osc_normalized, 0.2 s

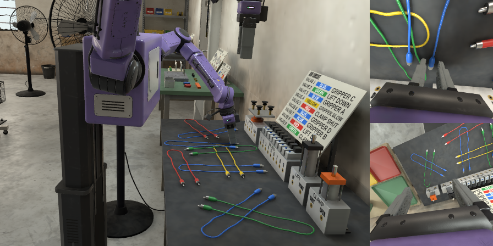R 391 -163 459, 0 0 -100, 0 100 0, 94. L 429 372 26, 28 2 -96, -5 100 0, 27. Base. Camera 305 -1079 541, -6 95 -30, 100 8 5

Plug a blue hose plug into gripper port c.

[0.000, 0.000, 0.000, 0.000, 0.000, 0.000, -1.00, 0.000, 0.001, -0.015, 0.000, 0.000, 0.000, 0.43, 0.000, 0.000, 0.000]
